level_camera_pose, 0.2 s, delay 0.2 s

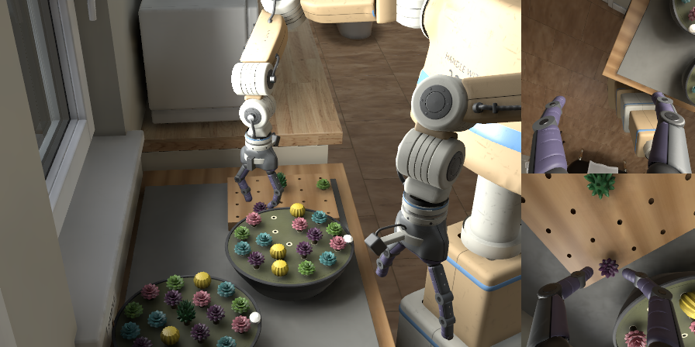R -19 901 1342, 0 100 -1, 85 0 -53, 43, tips 0 -31 146, 0 29 147. L 208 682 757, 0 100 0, -47 0 88, 126, tips 0 75 146, 0 -74 147. Base. Camera 982, -1 53 85, 100 2 0
R495725585500600499585500447043t500500500i500500500 L552671439500600500453500588126t500500500i500500500 B500500500

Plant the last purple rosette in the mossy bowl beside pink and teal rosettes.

R495728585500600499585500447043
